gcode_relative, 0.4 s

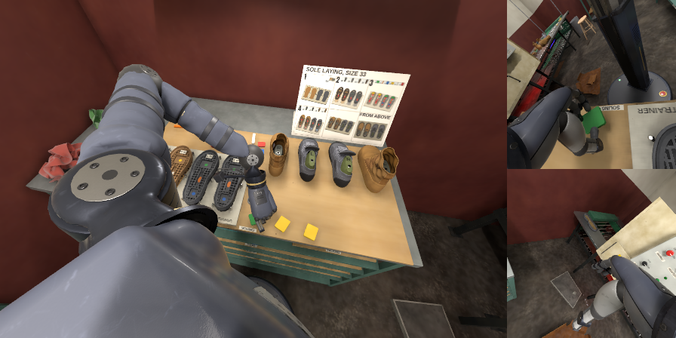R 423 -422 364, 0 0 -100, 91 -42 0, 96, tips 15 -12 123, 21 106 124, 4 106 125, -13 107 122, -28 104 102. L 282 213 37, 0 0 -100, 46 89 0, 20, tips 17 -22 107, 17 -69 109, 6 -44 65, -10 -41 59, -22 -41 53. Base. Head 45 53. Camera 103 52 642, 42 42 -80, 70 -71 0

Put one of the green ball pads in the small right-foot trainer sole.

T2 G91 G1 X-1.0 Y0.4 Z7.0 A0.0 B0.0 C0.0 S4.8
T2 M100 (middle) 0.0 -1.0 -0.5
